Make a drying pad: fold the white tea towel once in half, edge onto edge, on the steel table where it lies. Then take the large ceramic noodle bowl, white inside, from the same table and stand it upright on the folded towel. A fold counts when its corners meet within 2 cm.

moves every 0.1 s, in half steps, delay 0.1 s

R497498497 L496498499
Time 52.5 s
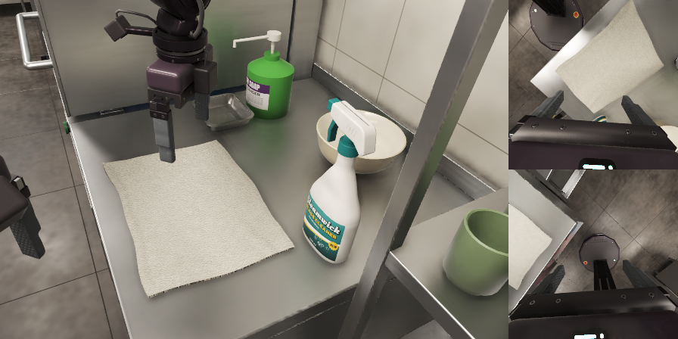C538 R445577301500600500468500405110e400490236 L480583376500600500532500595110e413503412

R496494499 L496494499
R497484500e503486503 L499484499e504484498
R497470500e503470503 L499468499e506468500
R497458497e501458501 L497456497e503458500
R497448497e497456503 L496448499e500454497
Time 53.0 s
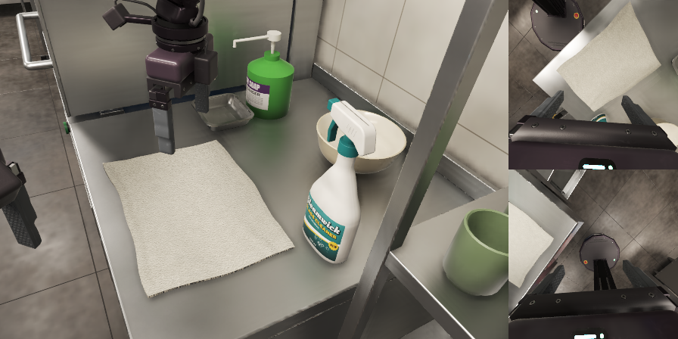C538 R445570301500600500468500405110e400484236 L480577376500600500532500595110e413497412

R496448499e497456503 L496448499e501454496
R496452499e500458503 L499452499e503456497
R499458499e503460503 L499456499e504458498
R499462499e503460503 L499460499e503460500
R499460499e503460503 L497460497e503460500
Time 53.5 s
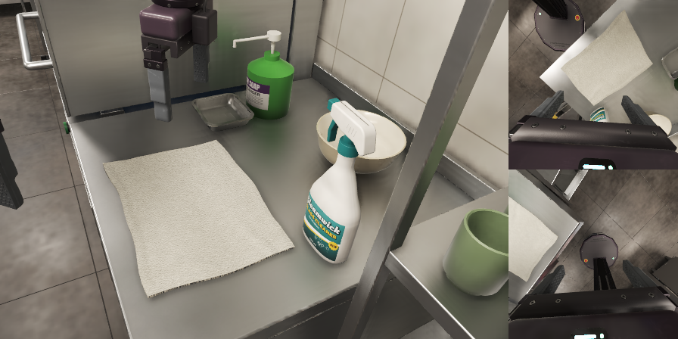C538 R445559301500600500468500405110e399474236 L480565376500600500532500595110e413487411

R497460497e501460501 L496460499e503460500
R496460499e501460501 L496458499e503460500
R496460499e503460503 L496458499e503460500
R496466499e507462501 L497466497e506462503
R497480497e510472501 L499480499e509472502
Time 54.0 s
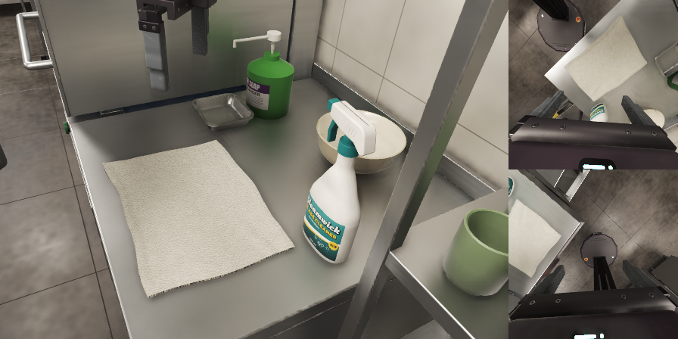C538 R445548301500600500468500405110e399463236 L479555376500600500532500595110e412476412

R499494499
hold
L496498499
hold
hold
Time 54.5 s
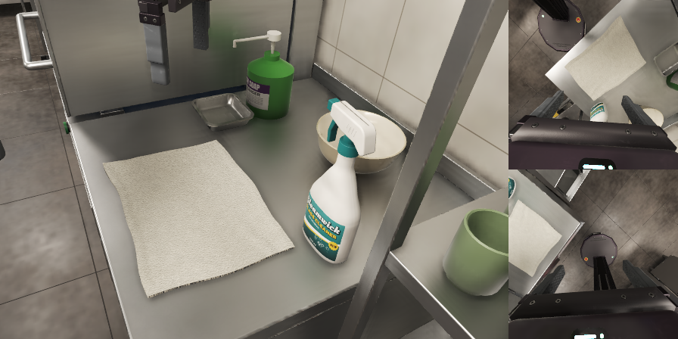C538 R445547301500600500468500405110e400460236 L480553376500600500532500595110e413473412

L488516513500494500460
L483538531500486500460
L478558548500480500460
L473570559501476499500
L469576564501474499460e473532527
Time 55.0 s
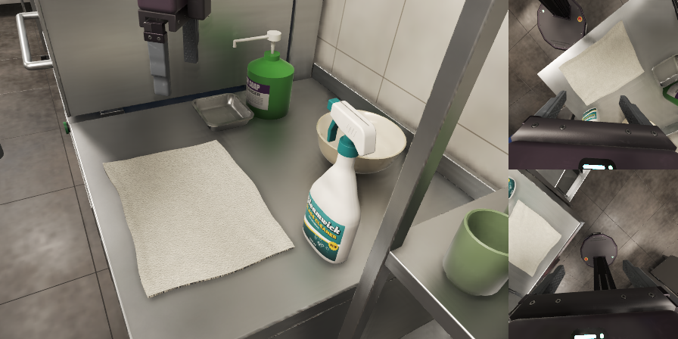C538 R445547300500600500468500405110e400460236 L476563384500600499521501598093e411478417

L469576564501472499460e474522517
L469576561501472499460
L469576561500472500500
L469576564501474501500
L471578565503474500500
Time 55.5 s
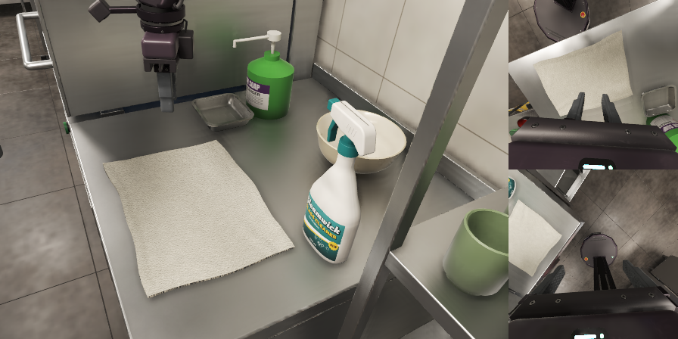C538 R445547300500600500468500405110e400460236 L468588404500600500492500600031e403485423

L472578564501472499500
L471576565501472499500
L469574564500474500500
L470572560500474500500
L476562551501478499500
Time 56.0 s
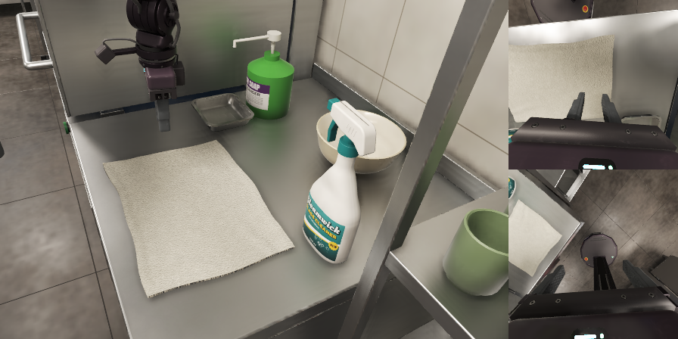C538 R445547301500600500468500405110e400460236 L461609422500600500467500594031e404490426

L479550541501482499500
L484536529501486499500
L488522519501490499500
L493510510
hold
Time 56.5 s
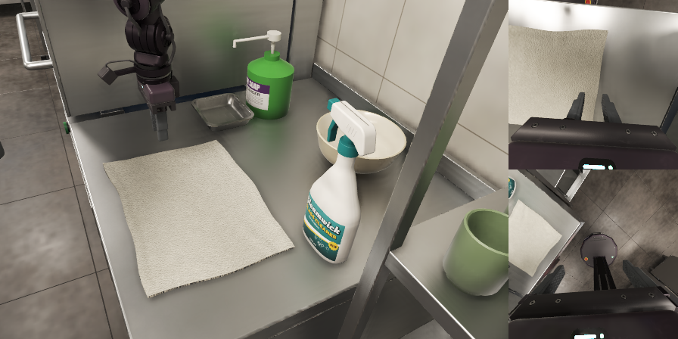C538 R445547301500600500468500405110e400460236 L458619429500600500456500590031e406493427

hold
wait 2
L496498499
L494496497
hold
hold
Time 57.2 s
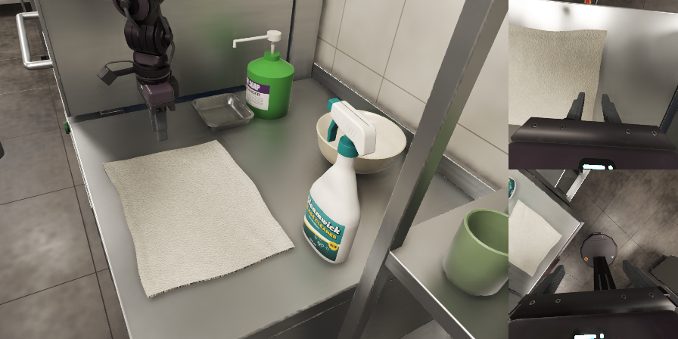C538 R445547301500600500468500405110e400460236 L457619429500600500456500590031e406493427

hold
L500522497
L503544494499500501500
L503552494
L503548494
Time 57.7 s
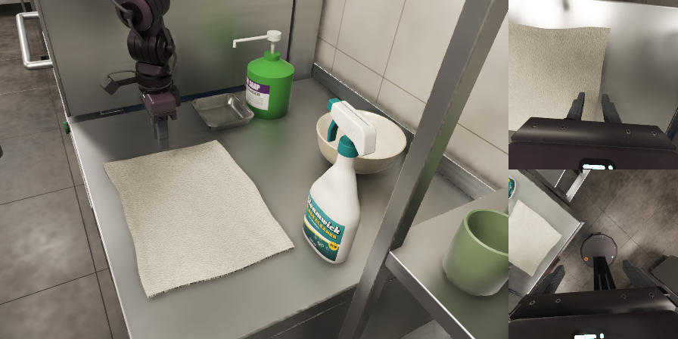C538 R445547301500600500468500405110e400460236 L458627429499600500456500590031e410498429

L500534494
L498520496
L497508497
hold
hold
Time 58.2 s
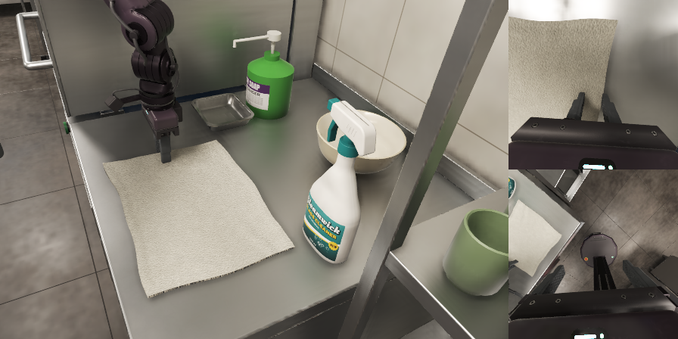C538 R445547300500600500468500405110e400460236 L458632428500600500456500590031e413502430

hold
L499500499
L499502499
L499502499
L497502497
L496504499
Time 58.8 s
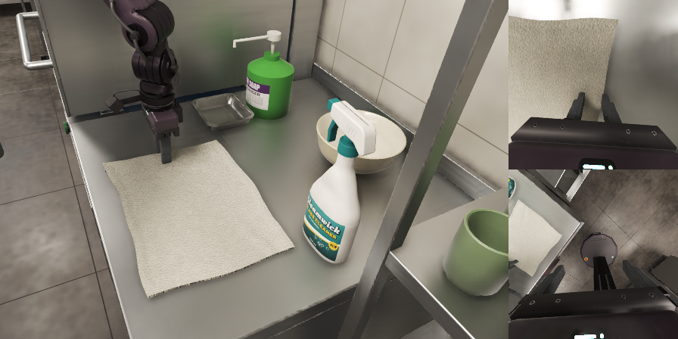C538 R445547301500600500468500405110e400460236 L459633428500600500456500590031e414502430

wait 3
L499500499500500500496
hold
L499502499
hold
hold
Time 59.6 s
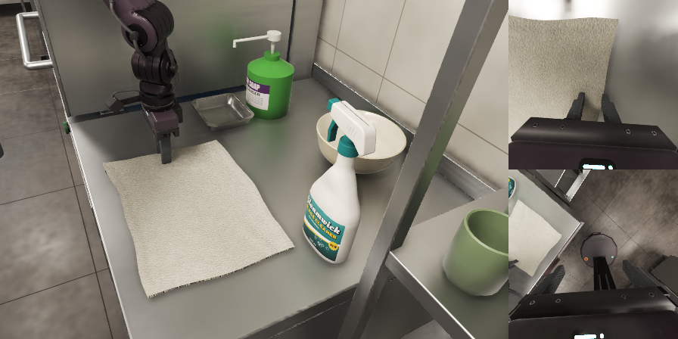C538 R445547301500600500468500405110e400460236 L459633428500600500456500590030e414503430

L496502499500500500496
hold
L496502499501500501496
hold
L497502500500500500496
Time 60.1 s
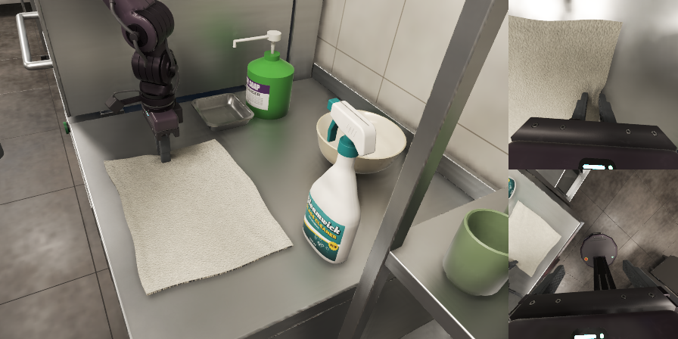C538 R445547300500600500468500405110e400460236 L459633428500600500456500590020e414503430

hold
L497502500500500500496
hold
L496502499500500500497
hold
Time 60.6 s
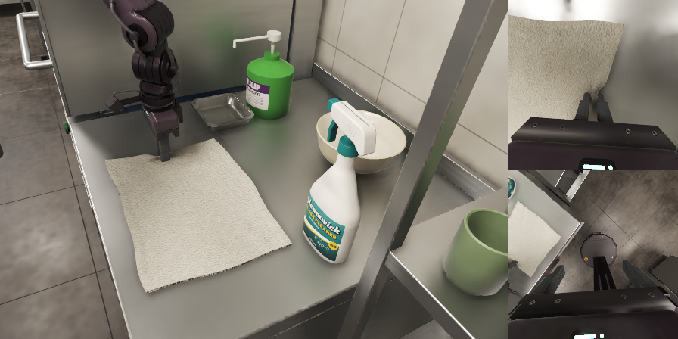C538 R445547300500600500468500405110e400460236 L459633428500600500456500590010e414503430

L496502499501500501497
hold
L497502500500500500497
hold
hold
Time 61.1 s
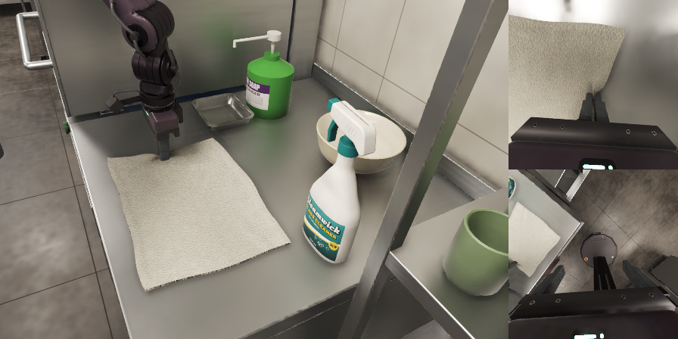C538 R445547300500600500468500405110e400460236 L459633428500600500456500590004e414503430

hold
hold
L496502499500500500506
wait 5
L500480492
L505458483497500500500
L513434468494500500500
L516420455493500499500
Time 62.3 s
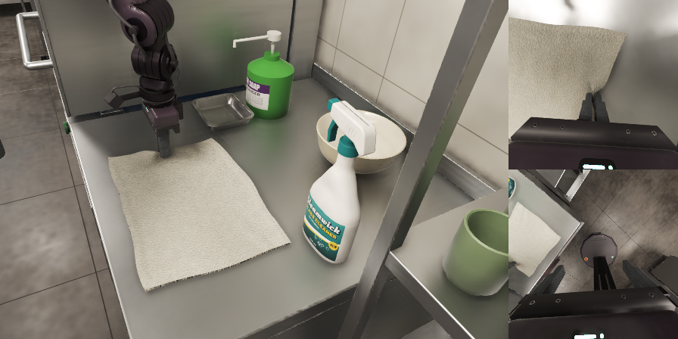C538 R445547301500600500468500405110e400460236 L459629426500600499456501590004e412500430

L521420447493500499500
L524424441492500500500
L527428438493500502500
L529432435493500502500
L530438430492500500500
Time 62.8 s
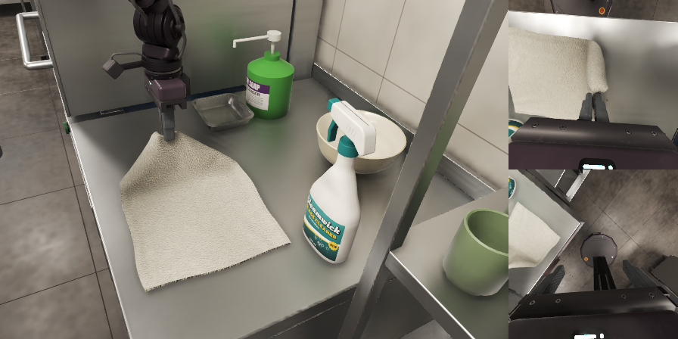C538 R445547300500600500468500405110e400460236 L466608412500600492456507590004e406494428

L532450426493500499500
L534478420493500499500
L537510417493500499500
L536538422492500500500
L533556428492500500500
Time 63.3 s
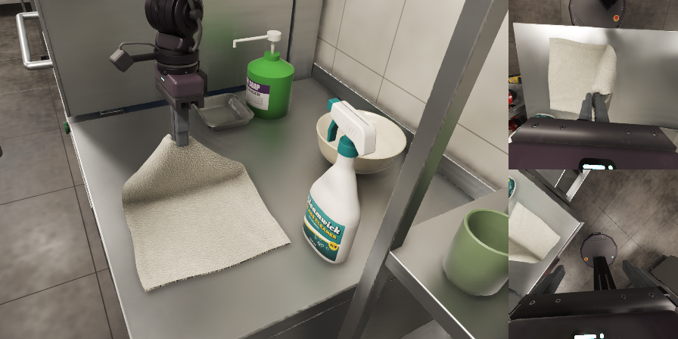C538 R445547300500600500468500405110e400460236 L476599391500599486456513589004e413501430

L529564432493500499500
L526566435493500496500
L525568436493500496500
L524566441493500499500
L519558452494500500500
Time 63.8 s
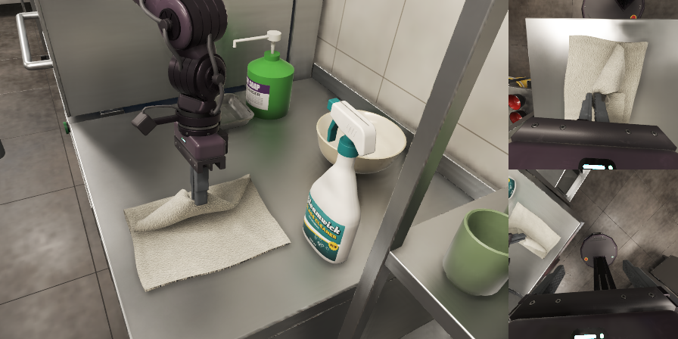C538 R445547301500600500468500405110e400460236 L484617373500598478456520588004e429522430

L515550465496500499500
L507538477497500497500
L503526484499500499530
L501510493499500499500
hold
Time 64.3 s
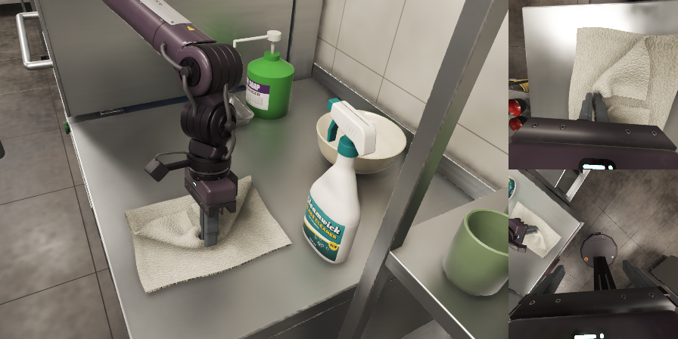C538 R445547301500600500468500405110e400460236 L488631364500597475456523587004e436536426

hold
hold
L499500499
hold
hold
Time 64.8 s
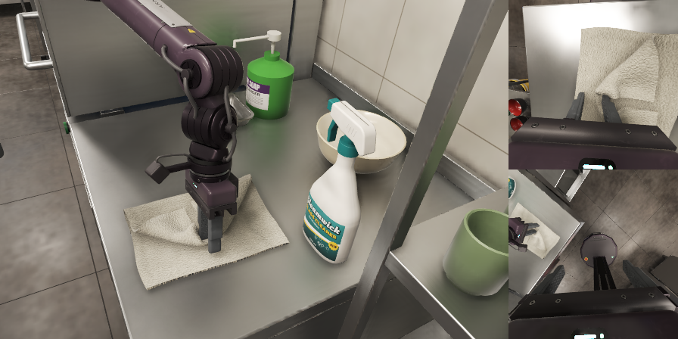C538 R445547300500600500468500405110e400460236 L489630364501597474456523587034e436536426

L498500496
L505498483
L513494468
L510494474
hold
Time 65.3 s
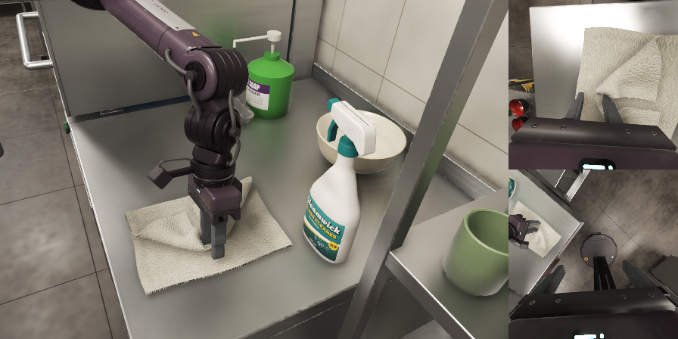C538 R445547301500600500468500405110e400460236 L490630360501597474456523587034e438539425

hold
hold
hold
L499500499
L499492499501502499506
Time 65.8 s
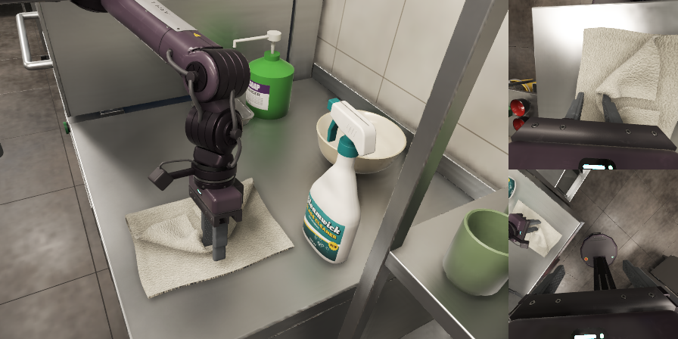C538 R445547301500600500468500405110e400460236 L491630359501597474456523587034e438539424

L499476499503506497500
L496464504504512493500
L490460508506522487500
L487462515509526487500
L483470522511528485500
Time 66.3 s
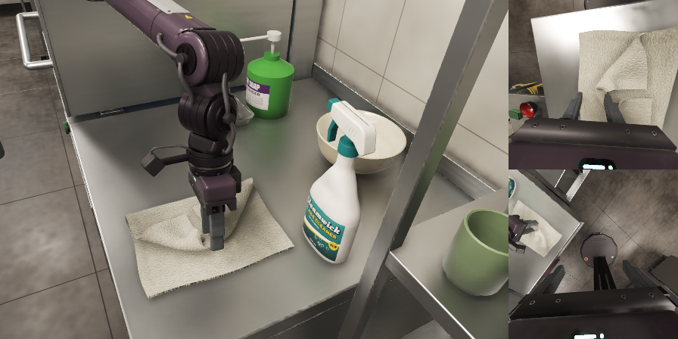C538 R445547301500600500468500405110e400460236 L490622361504597478469522593040e437535426

L477480528511528485500
L473488530511528488500
L472494531511528488500
L472498534512528487500
L472498534514528488500
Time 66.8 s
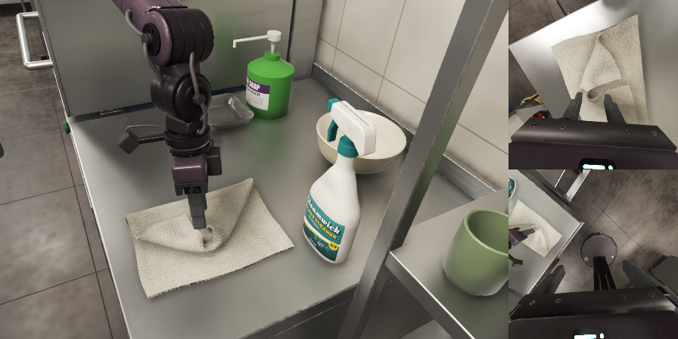C538 R445547301500600500468500405110e400460236 L484619369512598486498514599040e430524429

L472498534512528489500
L473498530511526491500
L479498524511522491500
L484498518508516494500
L488496513507512495500
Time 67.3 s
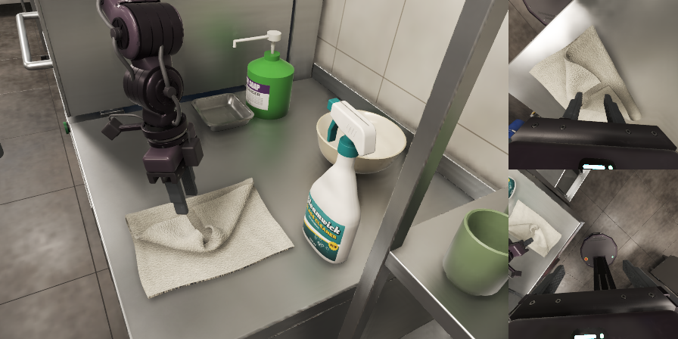C538 R445547301500600500468500405110e400460236 L478619377519598493522503598040e424512430

L492498506
L494498503501502499500
L497498500
hold
hold
L494510497500500506496
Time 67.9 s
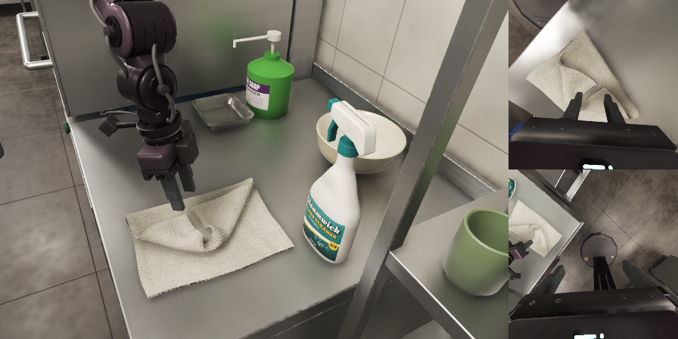C538 R445547301500600500468500405110e400460236 L477618379520598495526500597040e422509430

L493522496503498511500
L491534495505496515500
L488540495504496520496
L490536496505496518500
L493528499504496514500
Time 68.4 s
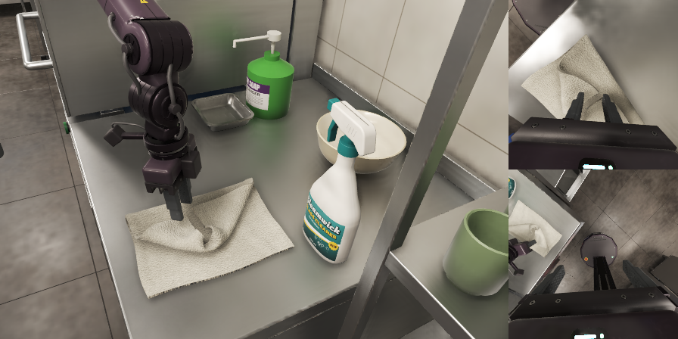C538 R445547301500600500468500405110e400460236 L475626378509600497524501597034e428520430

L493520499502498510500
L493512499502498507500
L496506499
L499502499501500501500
hold
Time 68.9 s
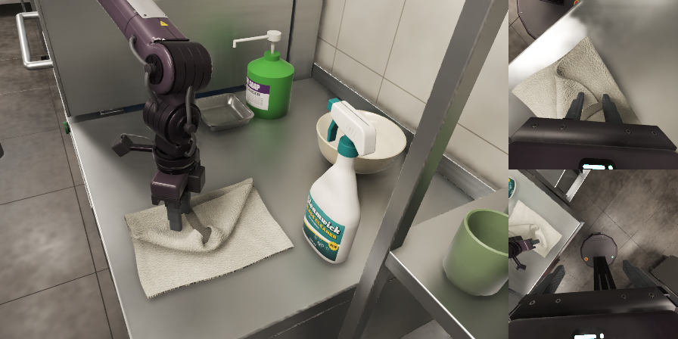C538 R445547300500600500468500405110e400460236 L474631378500600499522501598034e432528429

L499498499501500499496
hold
L497498500500500500500
hold
L499500499500500500496
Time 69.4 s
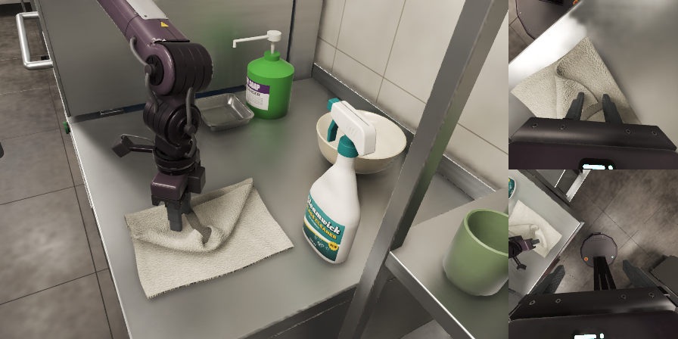C538 R445547301500600500468500405110e400460236 L474631378500600500522500598032e432528429

L499500499500500500496
L497498500500500500496
L497498500501500499496
L499500499501500499496
L497500497500500500496
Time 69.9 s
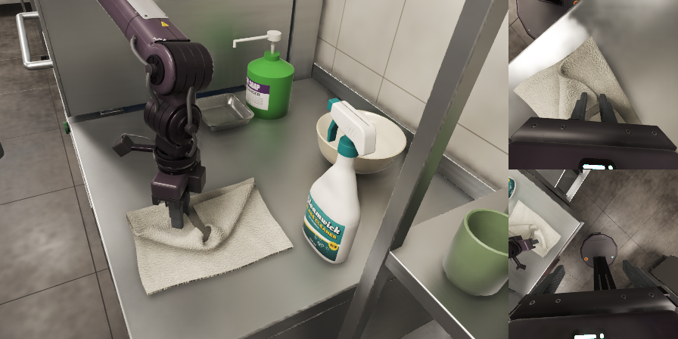C538 R445547301500600500468500405110e400460236 L474631378500600500522500598022e432528429

L497498500500500500496
L497498500500500500496
L499500499500500500496
L499500499500500500496
L497498500500500500497
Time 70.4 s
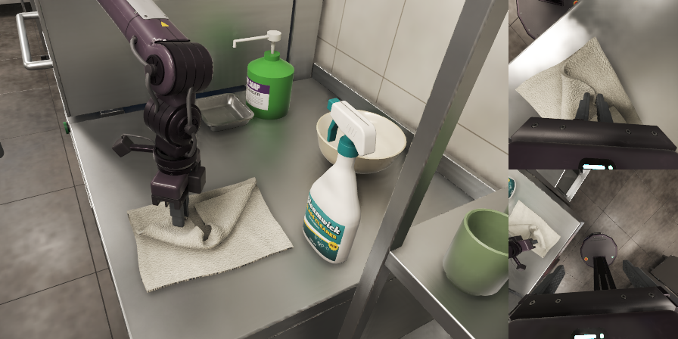C538 R445547301500600500468500405110e400460236 L474631378500600500522500598012e432529429

L497498500501500499497
hold
L497500497500500500497
hold
hold
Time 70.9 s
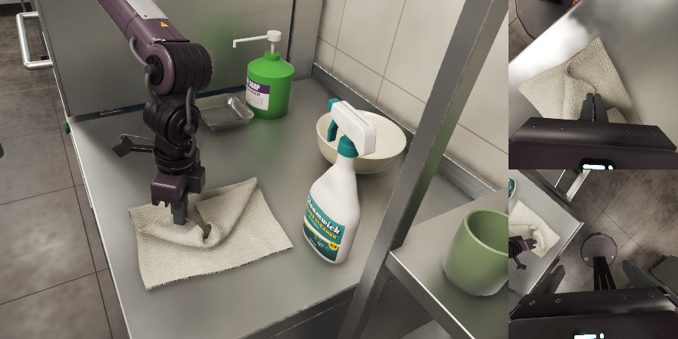C538 R445547301500600500468500405110e400460236 L474631378500600500522500598003e432528429

hold
L497498500
L497498500500500500506
hold
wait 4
L497480489497500500500
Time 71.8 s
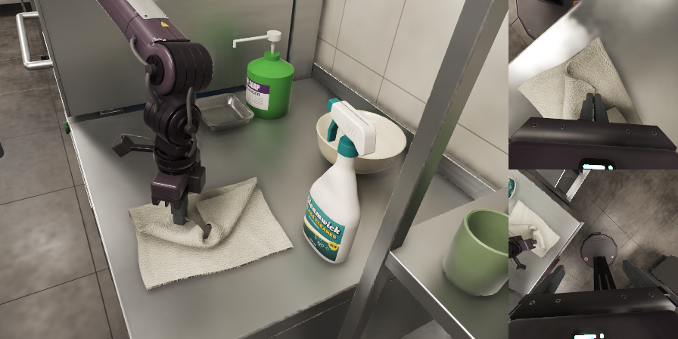C538 R445547300500600500468500405110e400460236 L474631378500600500522500598003e432528429

L492458476490500502500
L488442457485500502500
L483436439482500502500
L481450423480500504500
L479474413479500505500
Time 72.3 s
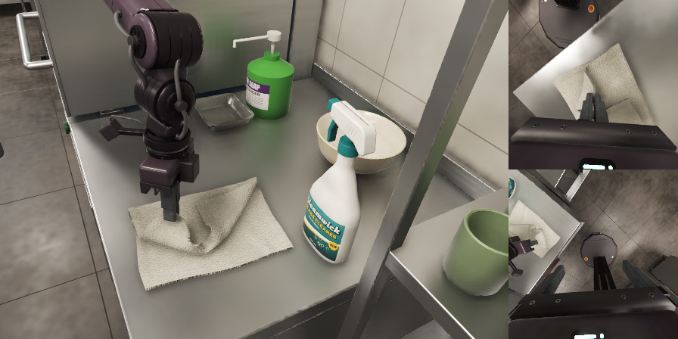C538 R445547301500600500468500405110e400460236 L472618367498599488522512597003e430523429

L479510413479500505500
L482538422480500504500
L486548441482500502500
L488546462486500501500
L492536476490500499500
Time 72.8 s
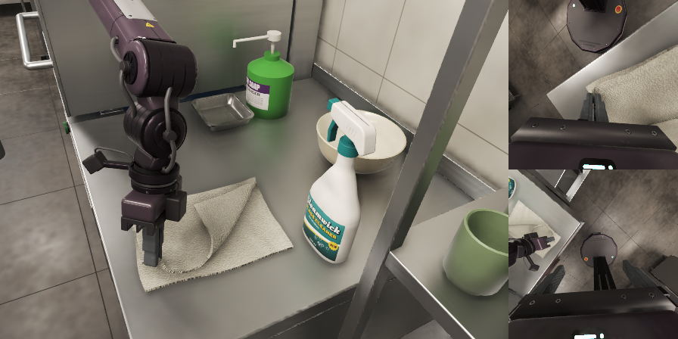C538 R445547301500600500468500405110e400460236 L468625348494595471521530593003e434533427

L492526485494500500532
L495512493497500500500
hold
L499498499
hold
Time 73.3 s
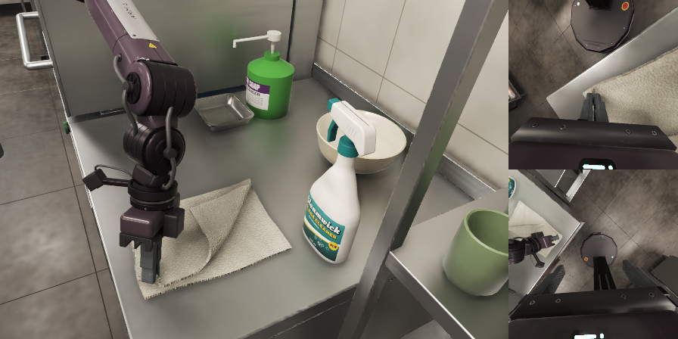C538 R445547300500600500468500405110e400460236 L467630345494594467521534592004e435537427

hold
hold
hold
hold
L497492492
L493486481
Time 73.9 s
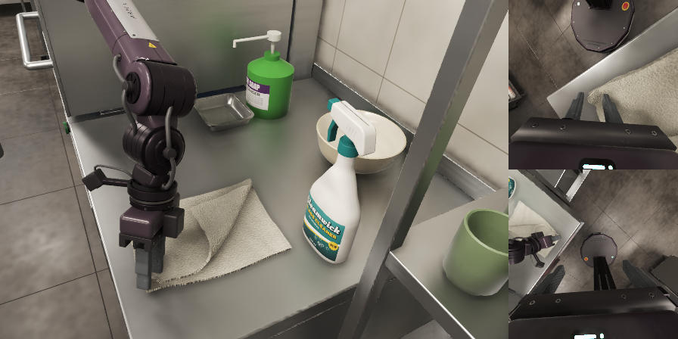C538 R445547300500600500468500405110e400460236 L467630345494594467521534592035e435537427

L491488468
L488494460
L488498460e520528483
L491500465
L493504481
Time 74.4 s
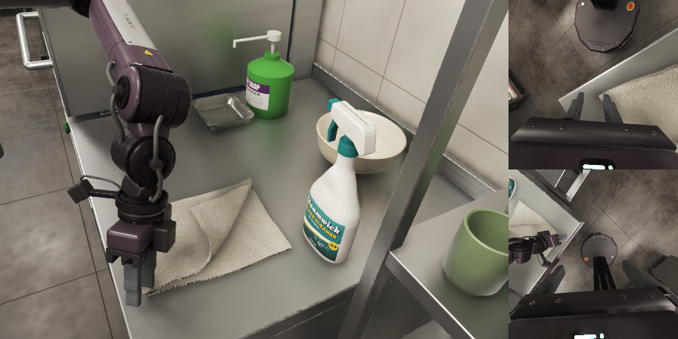C538 R445547300500600500468500405110e400460236 L464628335494594467521534592035e439543423

L495508493
hold
hold
hold
hold
L497478500500502500505
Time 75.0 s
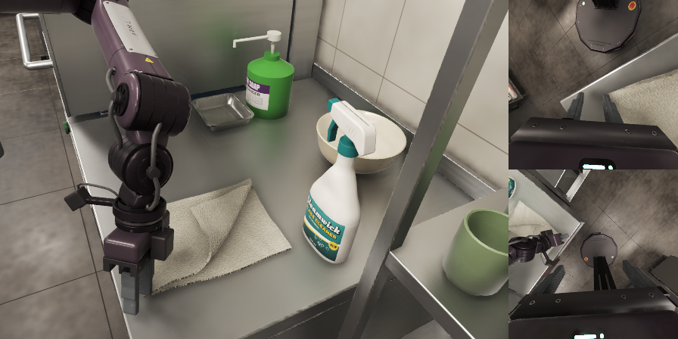C538 R445547301500600500468500405110e400460236 L464629334494594467521534592035e439545422

L499458504500506497500
L502454513504518493500
L504462522507528490500
L507472534507532490500
L512484540507532490500
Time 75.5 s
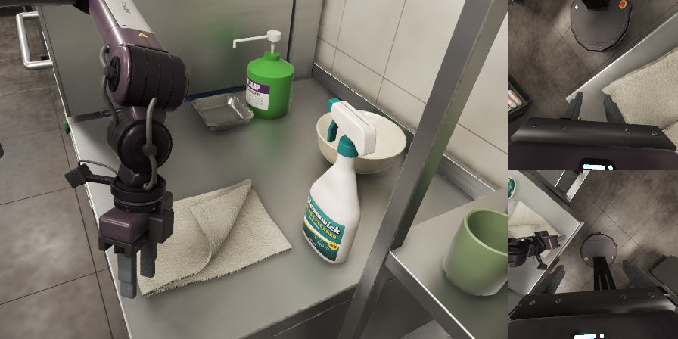C538 R445547300500600500468500405110e400460236 L465620338494595470537529588040e438539424

L511494545507532490500
L512498546508534488500
L512498546509534490500
L512498546508532491500
L512500546508534491500
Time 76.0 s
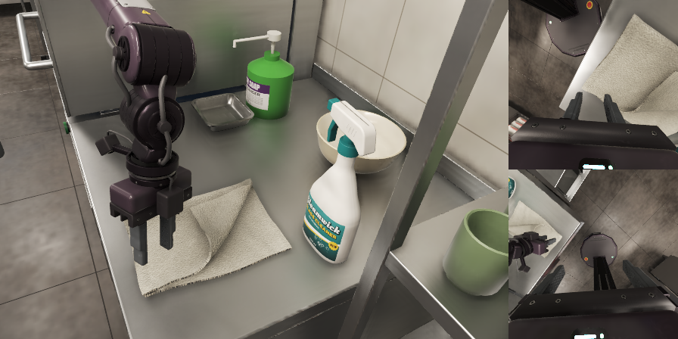C538 R445547301500600500468500405110e400460236 L469619351496598479565519573040e435533427

L512500546508534491500
L512498546508534494500
L512498546508534494500
L512498546508532494500
L512500546508534494500
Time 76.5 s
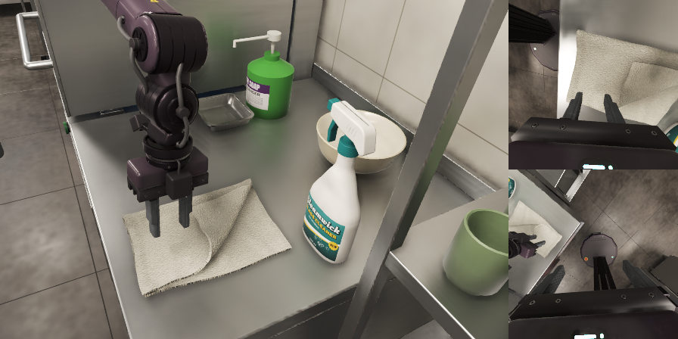C538 R445547301500600500468500405110e400460236 L473619363497599486585510552040e433529428

L512500546508534494500
L512498546508534494500
L512498546510534495500
L512498546508532497500
L509498538507528498500
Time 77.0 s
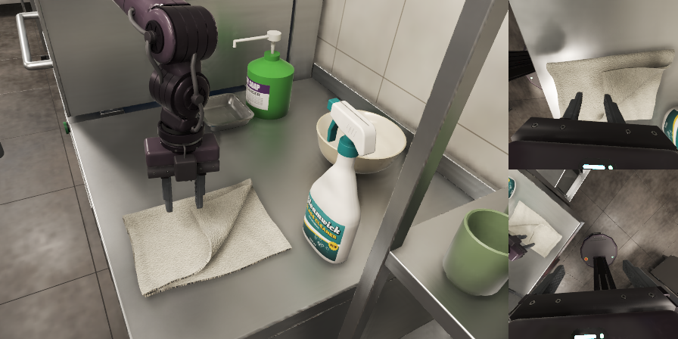C538 R445547301500600500468500405110e400460236 L477619376499600495597503522040e431525429

L507498528507522498500
L505498521506516497500
L502498515504512498500
hold
hold
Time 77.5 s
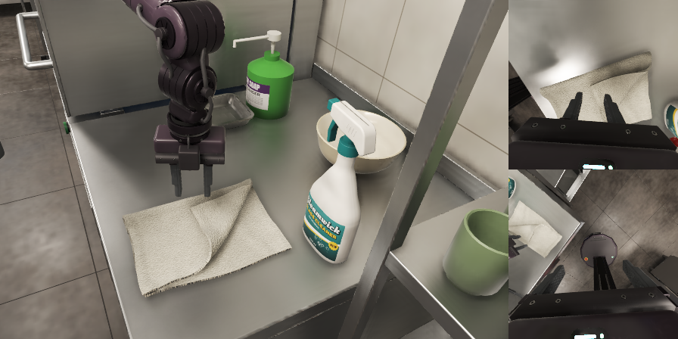C538 R445547301500600500468500405110e400460236 L480619384500600500600500502040e430523430

hold
L500516500499500499496
L502534504
L500542503
L499542501
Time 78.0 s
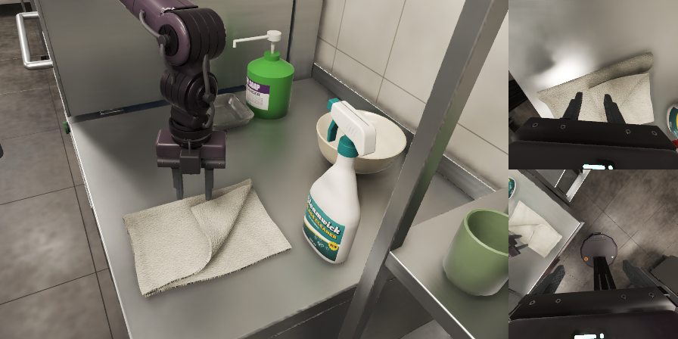C538 R445547300500600500468500405110e400460236 L480623384500600500600500502040e430524429

L499534499
L499524499
L499510499
L497502500501500499497
L497498500
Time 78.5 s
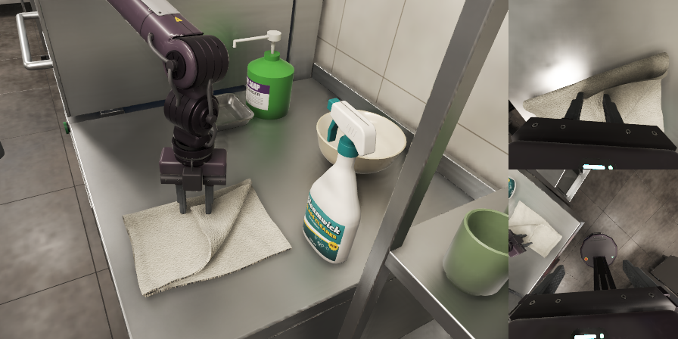C538 R445547301500600500468500405110e400460236 L481631385500600500600500502036e432528429

L496498499500500500496
hold
L499498499500500500496
hold
L499498499500500500496
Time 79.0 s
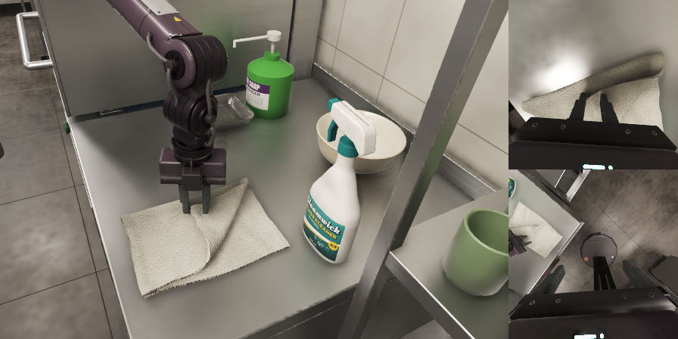C538 R445547301500600500468500405110e400460236 L481631385500600500600500502025e432528429

hold
L497500497500500500496
hold
L497498500500500500496
L497498500
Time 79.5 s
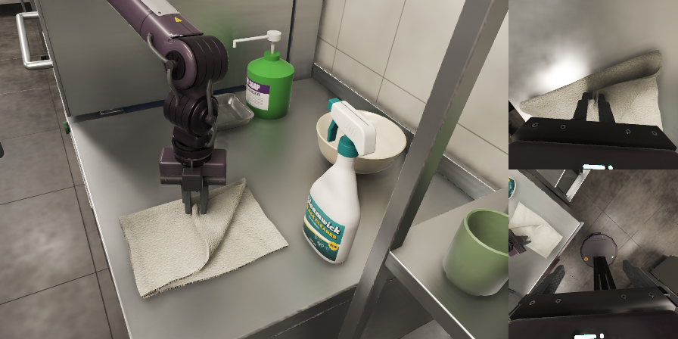C538 R445547301500600500468500405110e400460236 L481631385500600500600500502013e432528429

L497498500500500500497
hold
L499500499500500500497
hold
L496498499500500500497
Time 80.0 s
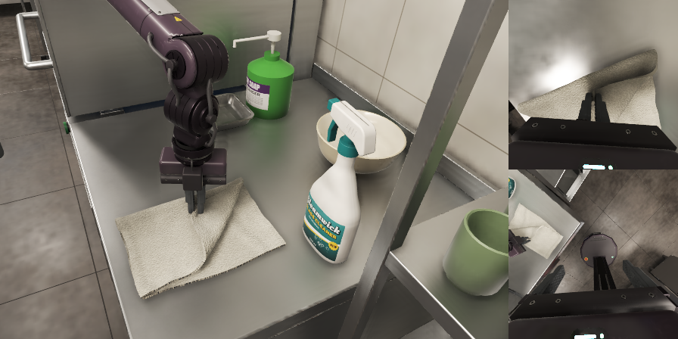C538 R445547301500600500468500405110e400460236 L481631385500600500600500502006e432528429

hold
hold
hold
hold
L499498499500500500506
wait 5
L504486496500506494500
